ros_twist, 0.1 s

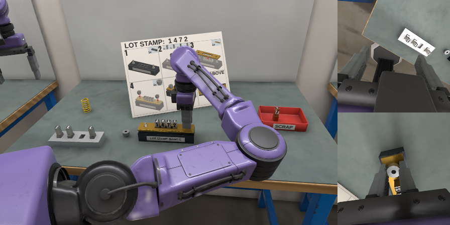R 408 -495 68, 0 -1 -100, -90 43 -1, 24. L 557 -6 249, 0 0 -100, 0 -100 0, 94. Camera -242 -290 519, 84 -19 -52, -25 -97 -5

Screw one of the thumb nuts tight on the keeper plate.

right_twist: {linear: {x: 0.000, y: 0.000, z: 0.000}, angular: {x: 0.00, y: 0.00, z: -1.50}}
right_gripper: {position: 0.021}
left_twist: {linear: {x: 0.000, y: 0.000, z: 0.000}, angular: {x: 0.00, y: 0.00, z: 0.00}}
left_gripper: {position: 0.094}
